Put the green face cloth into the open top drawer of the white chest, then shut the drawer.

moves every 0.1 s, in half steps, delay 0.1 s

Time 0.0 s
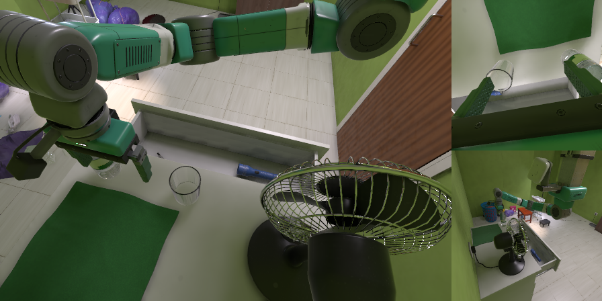C556 R458595300500600500403500523110e491570373

hold
R493508492e499496497
R484524478e496484491
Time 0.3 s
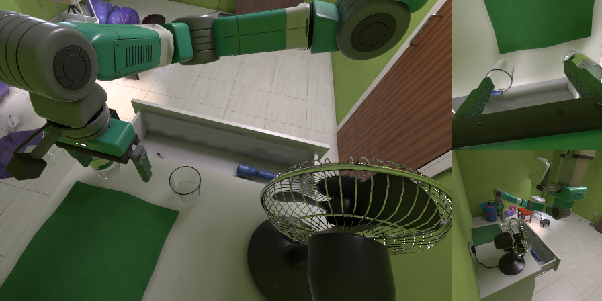C556 R457595299500600500403500523110e491570372

R470540462e491468482
R459556448497500501500e489458470
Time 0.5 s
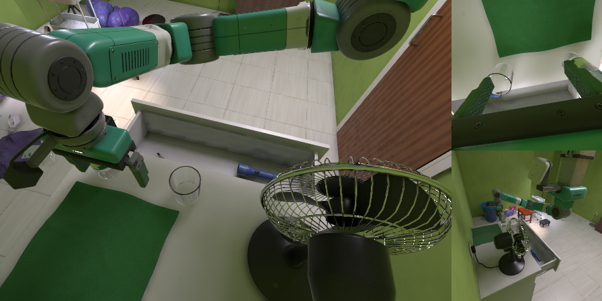C556 R455599296500600500403500523110e490567370

R449566438e493470452
R446572434e499488432
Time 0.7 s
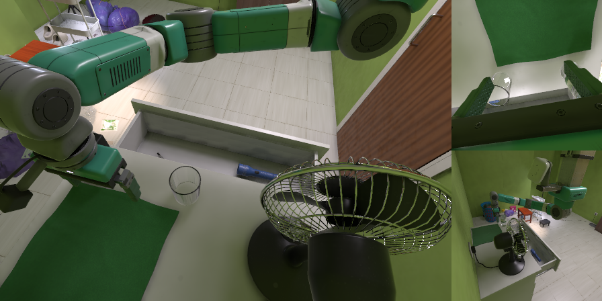C556 R450606290500600500403500523110e489563366

R447576433496500503500e505508420
R448580435e512514414
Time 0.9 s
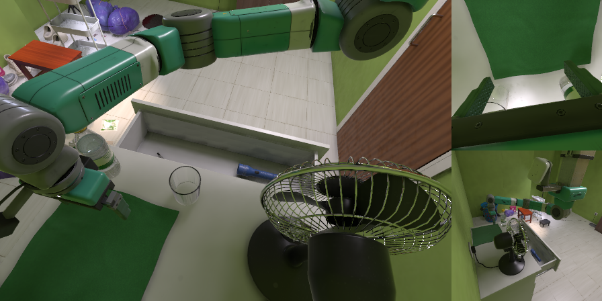C556 R444613283500600499403501523110e489563357

R455586443496500503500e519524415
R462596451
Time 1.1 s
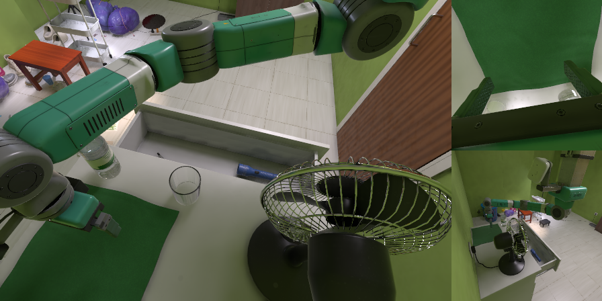C556 R440622277500600498403501523110e491565348

R473600466
R482596478
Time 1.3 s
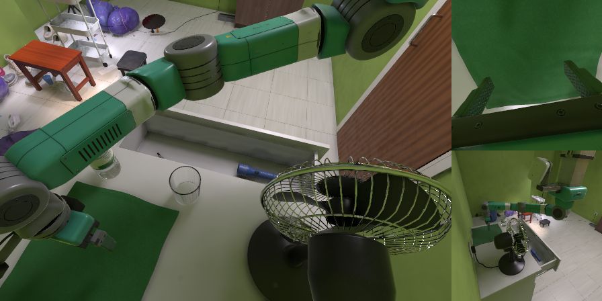C556 R437632273500600498403501523110e494568339

R491580491
R497560496
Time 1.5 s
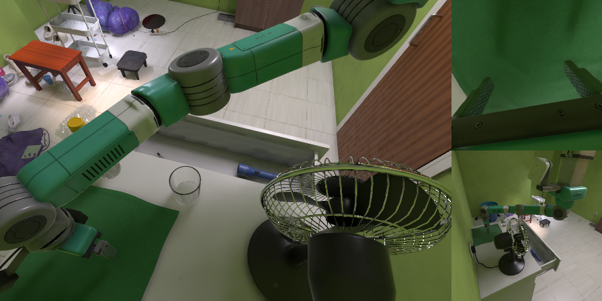C556 R436640272500600498403501523110e496571334

R498544499499500502500
R499532497
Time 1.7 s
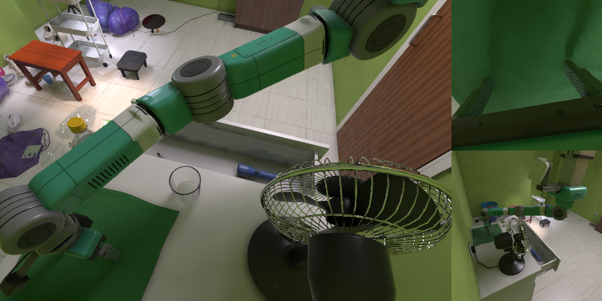C556 R436645272500600497403500523110e498572333

R500522500
hold
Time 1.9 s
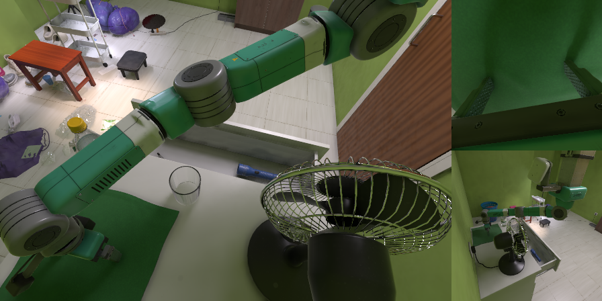C556 R436647272499600497403500523110e498573332

hold
R500506500500500500460
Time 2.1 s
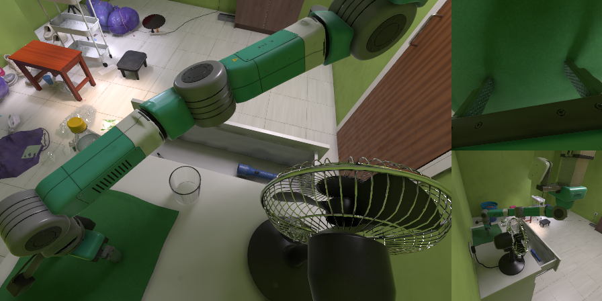C556 R436647272499600497403500523110e498573332

R500506500500500500490
R502506501500500500490
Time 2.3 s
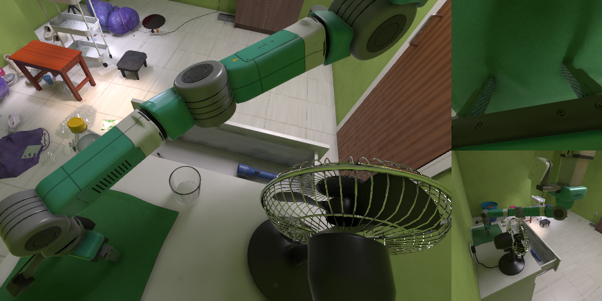C556 R435647272499600497403500523100e498573331

R504506502500500500490
R504506502500500500490
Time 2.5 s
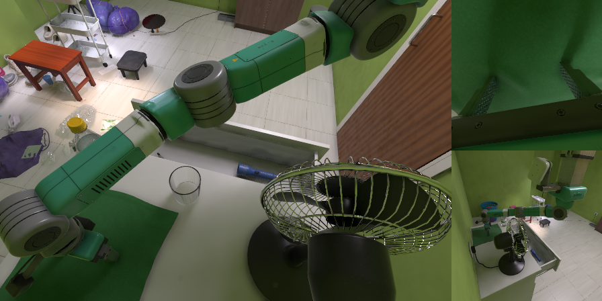C556 R435647272499600497403500523090e498573332

R502506501500500500490
R502506501500500500490
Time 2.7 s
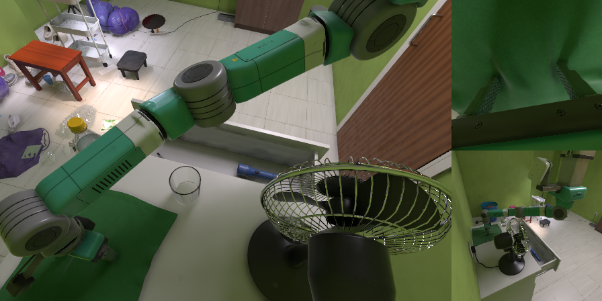C556 R435647272499600497403500523080e498573332

R502506501500500500490
R504506502500500500490
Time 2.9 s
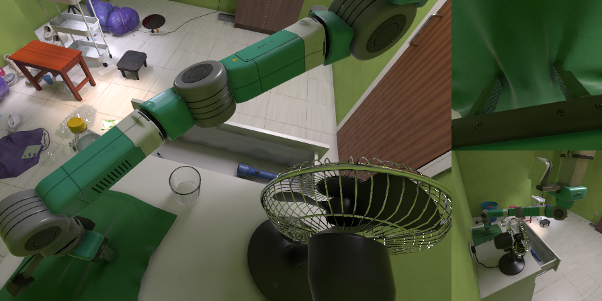C556 R435647272499600497403500523071e498573332

R504506502500500500490
R502506501500500500490
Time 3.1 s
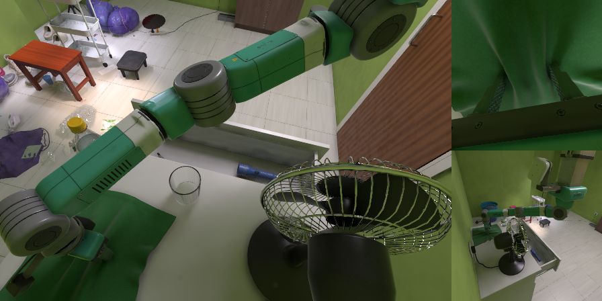C556 R435647272499600497403500523061e498573332

R502506501500500500490
R502506501500500500490
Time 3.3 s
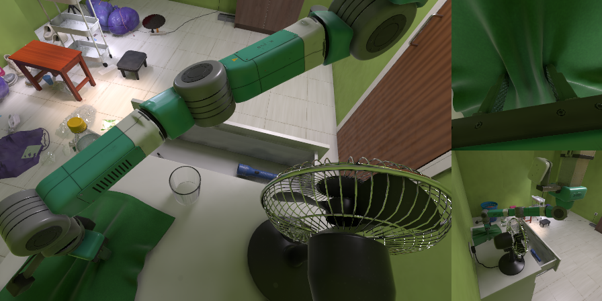C556 R435647272499600497403500523051e498573332

R504506502500500500490
R502506501501500498490
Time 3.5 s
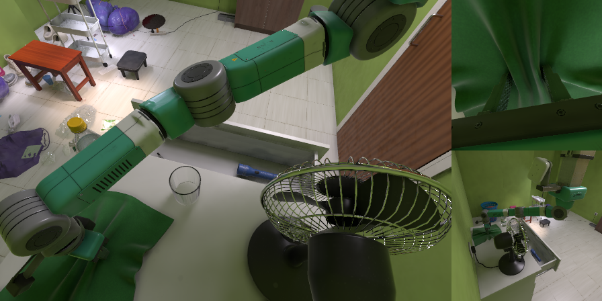C556 R435647272499600497403500523041e498573332

R501506503501500498490
R502506501500500500490
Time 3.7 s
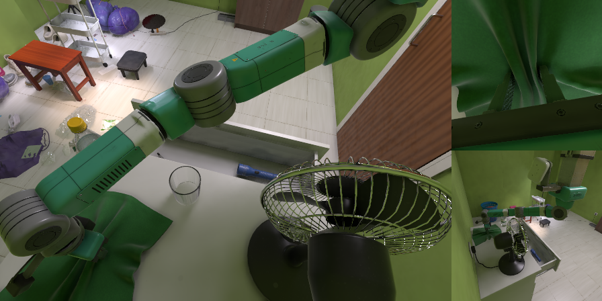C556 R435647271500600497403500522031e498573331

R503506504500500500490
R504506502500500500490
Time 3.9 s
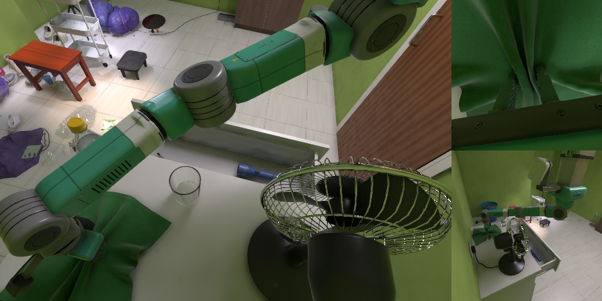C556 R435647272499600497403500522021e498573332

R504506502500500500490
R504506502500500500490
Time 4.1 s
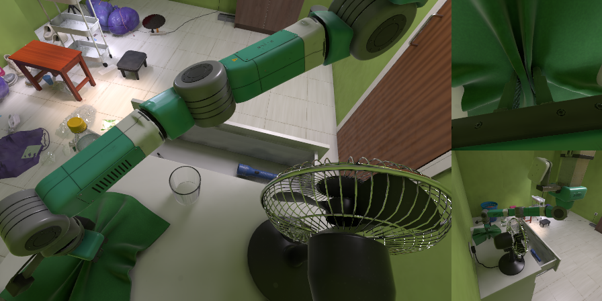C556 R435647272499600496403500522013e498573332

R502506501501500498494
R501506503501500498494
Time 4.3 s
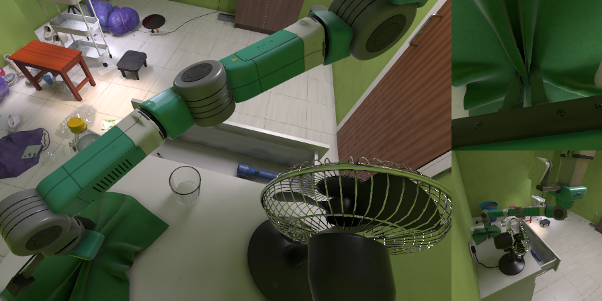C556 R435647272499600497403500522009e498573332

hold
hold
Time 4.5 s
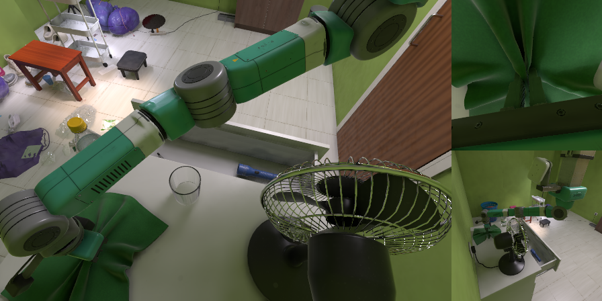C556 R435647272500600497403500522008e498573331

hold
R504488502
R504468502
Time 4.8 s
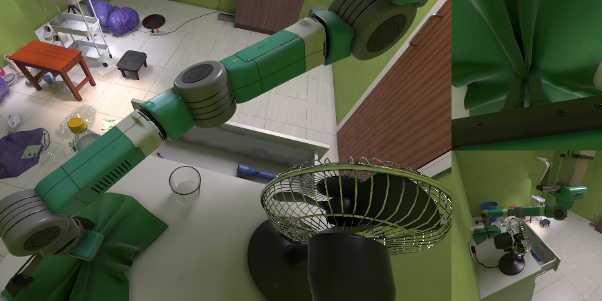C556 R436646272500600497403500522008e498573332

R502442501
R500424500
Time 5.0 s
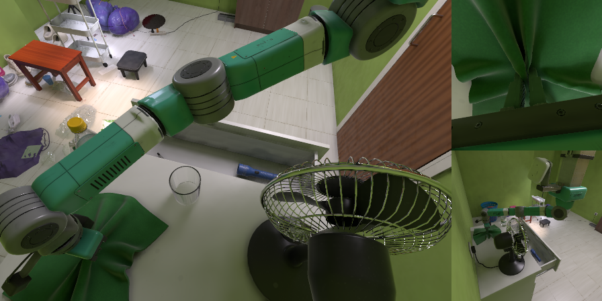C556 R436641272500600497403500522008e496572335

R504408502e480460535
R510398503
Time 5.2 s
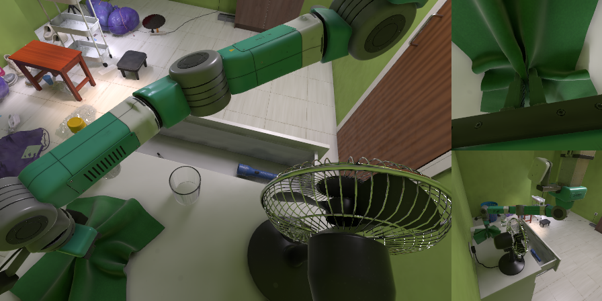C556 R436632272499600497403500522008e494568338

R515392505
R521394504
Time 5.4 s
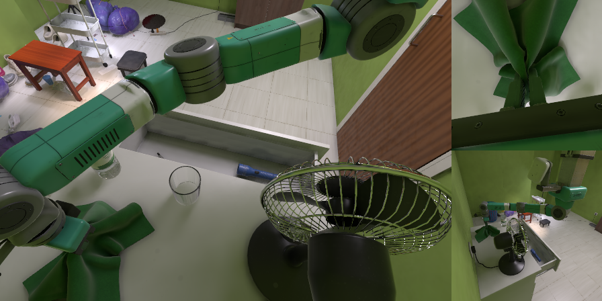C556 R438621272499600497403500522008e492564342

R524394506
R529396506
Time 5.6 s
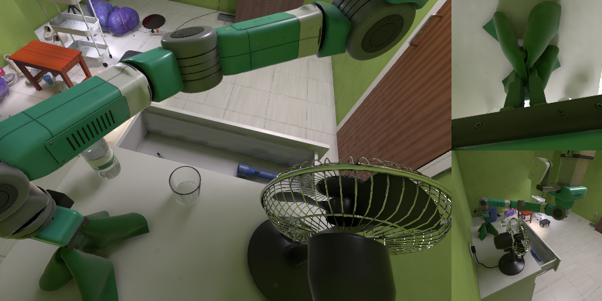C556 R440610273499600497403500522008e491561345

R535396507e490458524
R540398509503500499500e491454522
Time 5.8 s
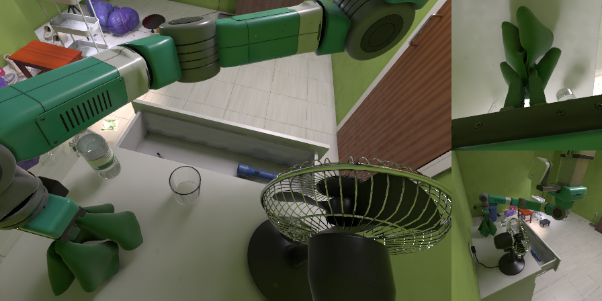C556 R443600273499600497403500522008e490557347

R546400512e491446522
R548404511504500497500
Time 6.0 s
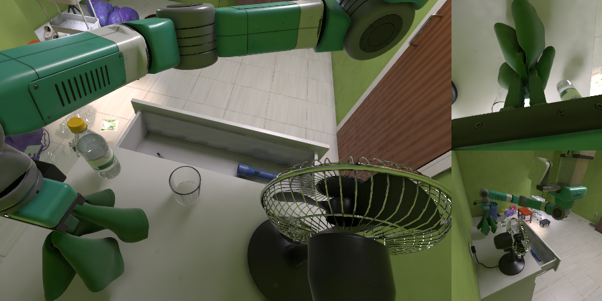C556 R448590275499600498403499522008e489552350

R552406513
R552414513
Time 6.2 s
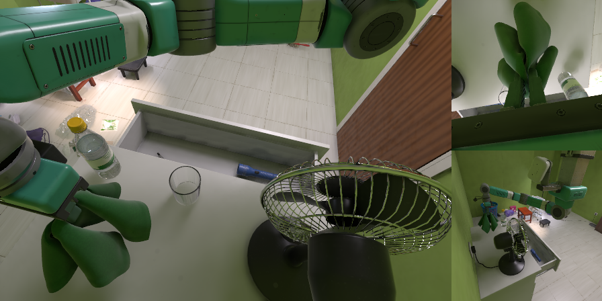C556 R453580276499600498403500522008e488548352

R550426512503500499500
R543440508e510366539
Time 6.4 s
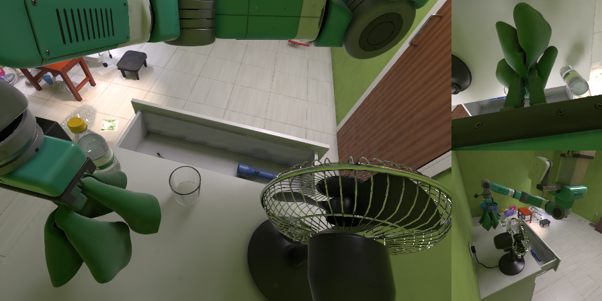C556 R458572277499600499403499523008e488545353

R535456507504500497500e514362539
R518466514e514410525
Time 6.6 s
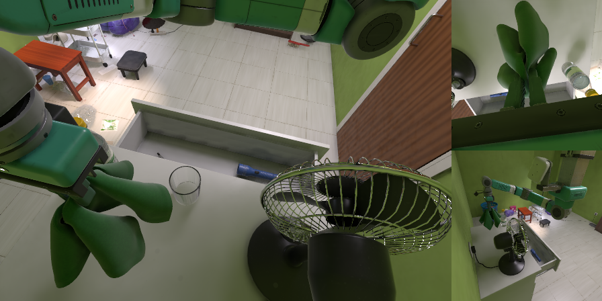C556 R461568278498600500403498522008e490529358

R514484503e504480505
hold
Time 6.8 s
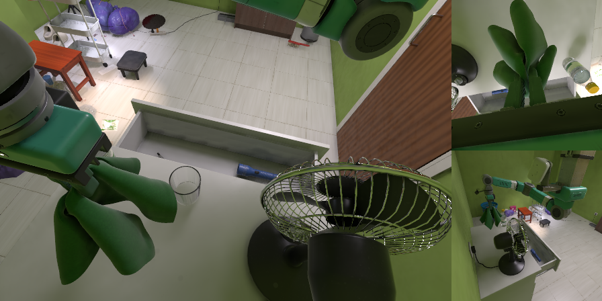C556 R463566278500600500403500522008e490526358

hold
hold
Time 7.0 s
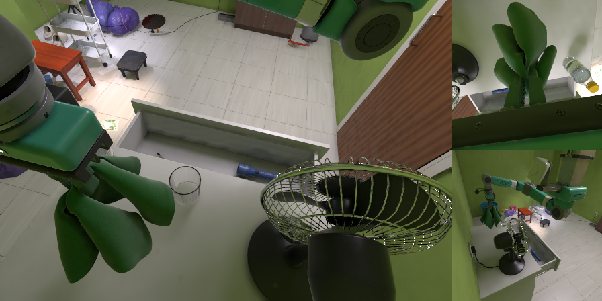C556 R463566279500600500403500523008e490526358

hold
hold
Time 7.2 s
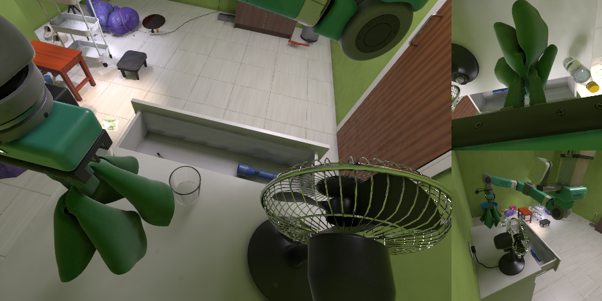C556 R463566279500600500403500523008e490526358

hold
B496500500
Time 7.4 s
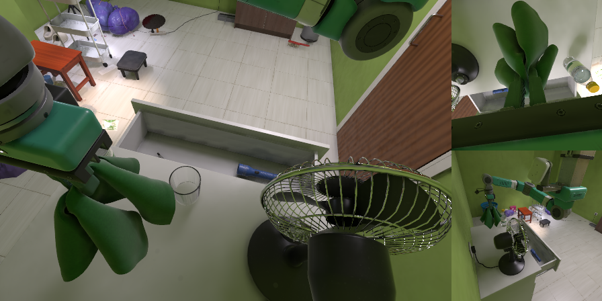C556 R463566279500600500403500522008e490526358

B487500500
B475500500
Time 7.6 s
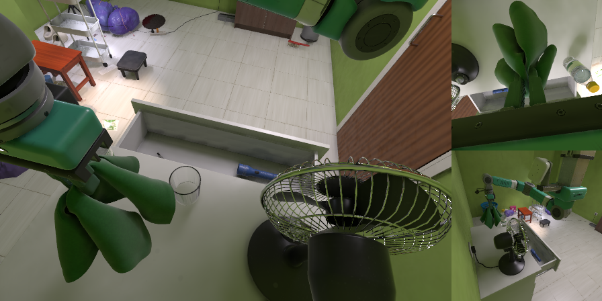C556 R463566280500600500403500522008e491526360

B463500499
B453500499
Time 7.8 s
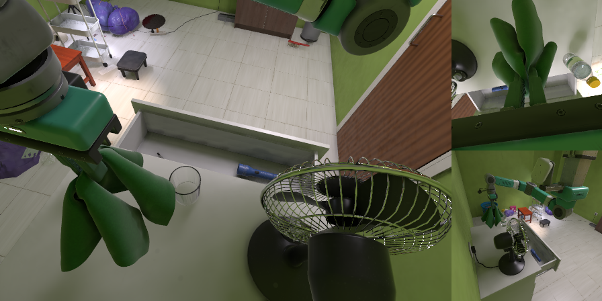C556 R465566287500600500403500523008e492526367

B445500499
B440500500
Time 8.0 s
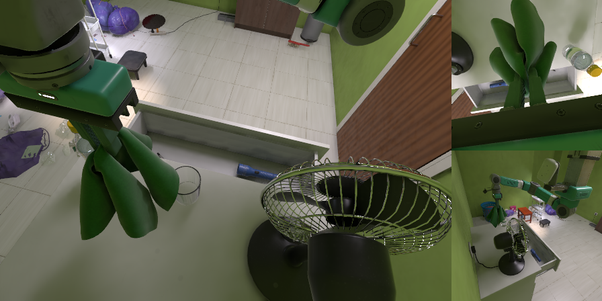C556 R467566299500600500403500523008e495526379

B436501500
R500500500 B433501499
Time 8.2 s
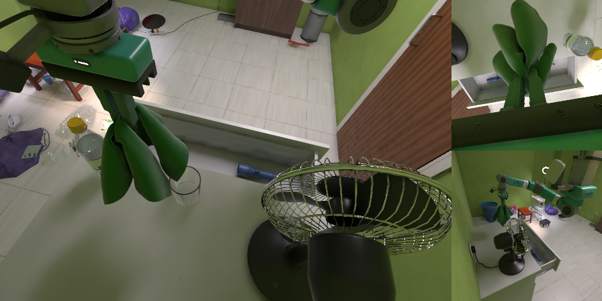C556 R471566312500600500403500523008e498526392

B432500499
B433499499
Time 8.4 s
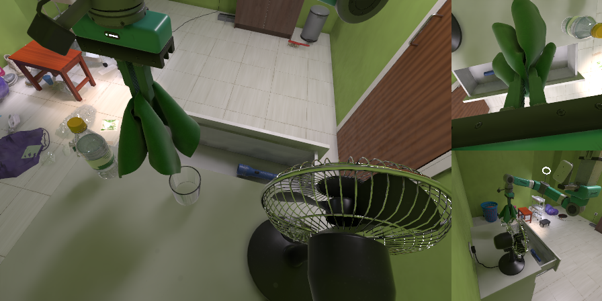C556 R474566327500600500403500523008e502526406

B437500499
B443500499
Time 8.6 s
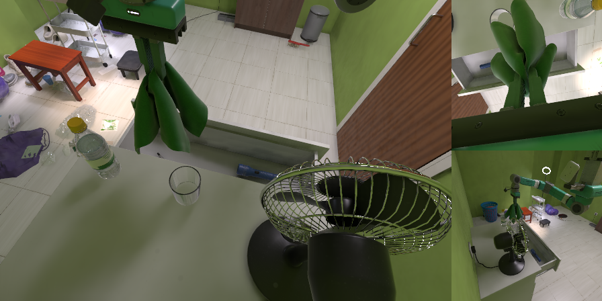C556 R477566340500600500403500523008e505526420

B452500500
B461500500
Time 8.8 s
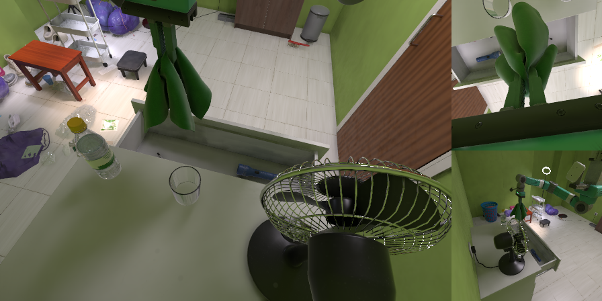C556 R479566351500600500403500523008e507526430

B470500500
B481500500
